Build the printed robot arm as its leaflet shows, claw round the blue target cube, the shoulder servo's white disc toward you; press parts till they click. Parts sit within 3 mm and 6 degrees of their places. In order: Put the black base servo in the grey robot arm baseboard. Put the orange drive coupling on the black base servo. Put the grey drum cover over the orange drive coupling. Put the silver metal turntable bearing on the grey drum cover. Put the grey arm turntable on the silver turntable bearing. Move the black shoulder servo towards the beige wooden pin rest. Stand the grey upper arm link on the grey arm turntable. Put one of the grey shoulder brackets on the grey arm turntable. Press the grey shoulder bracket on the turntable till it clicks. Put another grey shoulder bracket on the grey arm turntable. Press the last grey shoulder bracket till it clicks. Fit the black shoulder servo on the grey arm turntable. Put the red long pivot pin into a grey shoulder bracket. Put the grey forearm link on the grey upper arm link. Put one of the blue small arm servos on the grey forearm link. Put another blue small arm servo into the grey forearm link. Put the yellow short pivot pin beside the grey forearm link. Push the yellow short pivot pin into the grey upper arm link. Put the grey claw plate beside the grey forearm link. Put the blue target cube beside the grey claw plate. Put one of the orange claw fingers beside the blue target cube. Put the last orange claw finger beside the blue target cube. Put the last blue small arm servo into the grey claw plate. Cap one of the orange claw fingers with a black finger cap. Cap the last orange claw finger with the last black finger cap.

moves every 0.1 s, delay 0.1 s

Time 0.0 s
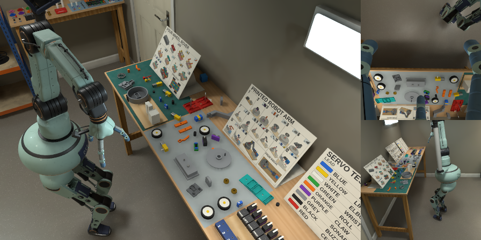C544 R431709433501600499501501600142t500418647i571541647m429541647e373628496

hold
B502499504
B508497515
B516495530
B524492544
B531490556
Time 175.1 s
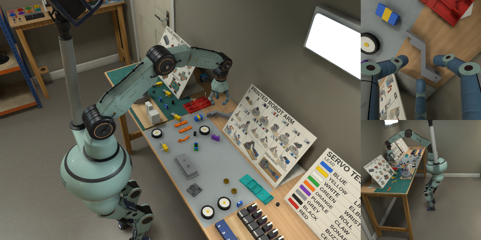C544 R556759555501600501584499554048t500468647i527516647m472516647e481667515

R536520490
R526519494
R515515498
R507511499
R502506500
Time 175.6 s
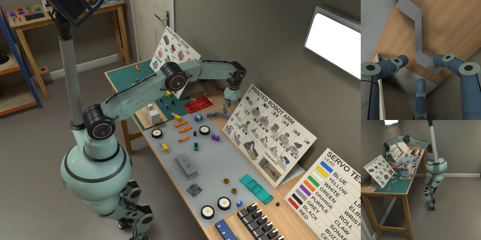C544 R571768551500600500584499555048t500468647i527516647m472516647e493687515

hold
hold
hold
R500505501500499500500
R501511501
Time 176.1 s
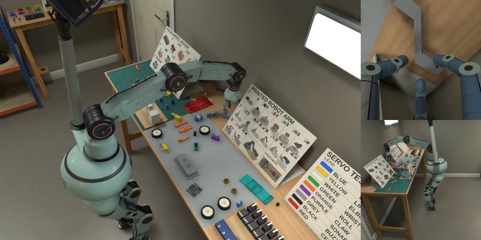C544 R571769551501600500584499555048t500468647i527516647m472516647e494688515

R501516500
R500517500
R500515500
R500512500
R500509500
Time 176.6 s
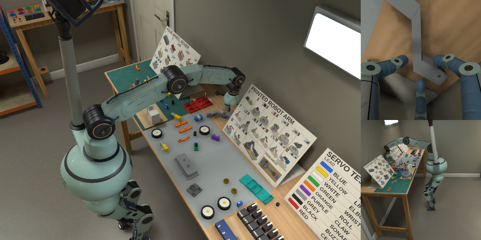C544 R572777551501600500583499555048t500468647i527516647m472516647e495692516

R500507500
hold
hold
hold
Rt500513500i489494500m511494500
hold
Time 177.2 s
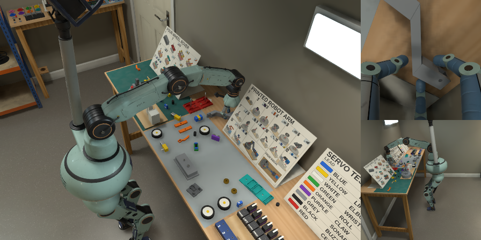C544 R571780551501600500583499555048t500468647i527516647m472516647e495694516

Rt500513500i489494500m512494500
Rt500504499i496498499m504498499
Rt500505496i492496495m508496495
Rt500510494i486492491m514492491
Rt500513493i482490490m517490490
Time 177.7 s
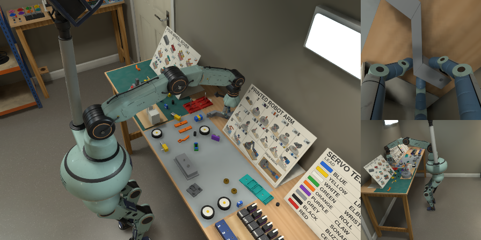C544 R571780551501600500583499555029t500479647i520512648m480511648e495694516

Rt500512495m516492492
Ri483491492
hold
Rm516494493
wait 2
R500495500
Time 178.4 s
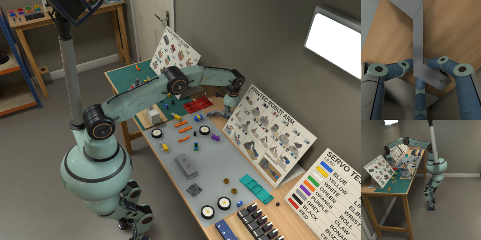C544 R572780551501600500583499555026t500480646i520511646m481510646e495694516

R500488500
R500480500
R499474500
R496474501
R490478503
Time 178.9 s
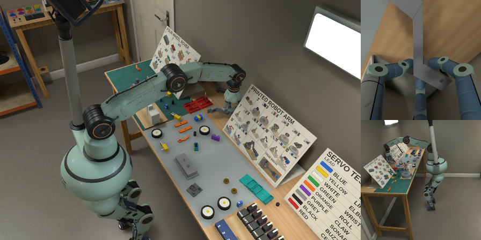C544 R571770551501600500583499555026t500480646i520511646m481510646e494690515

R480480507
R469481511i483490491m517495492
R460482513
R458485514
R463491512
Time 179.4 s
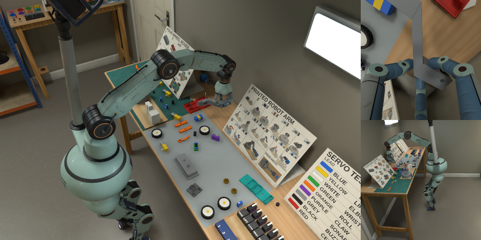C544 R556760556501600500583499555026t500480646i520511646m481511646e485673516

R472498509
R483503506
R492506503
hold
R500502500
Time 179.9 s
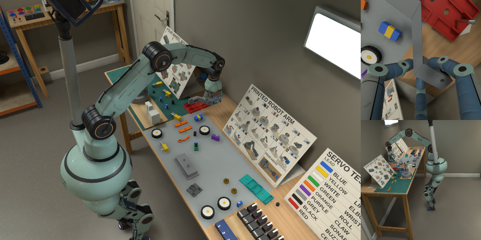C544 R546761560501600500583499555026t500480646i520511646m482511646e478664517

hold
hold
B499500500
B490500500
B475500500
B461500500
